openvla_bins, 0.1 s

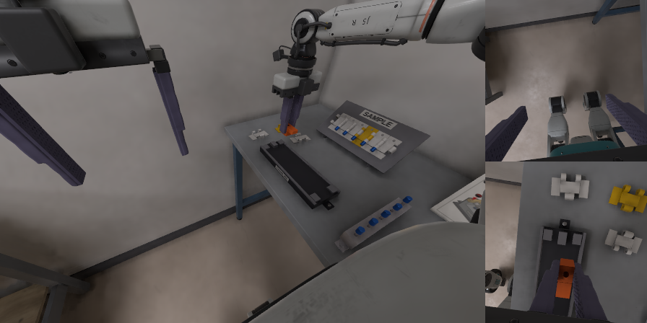R 149 -113 540, 0 73 68, 90 -30 33, 22. L -159 -5 234, 0 73 68, 90 -30 32, 128. Base. Head -26 43. Camera 404, 0 -73 -68

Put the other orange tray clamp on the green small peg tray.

128 128 128 128 128 128 0 128 128 128 128 128 128 255 121 128 128 128 128
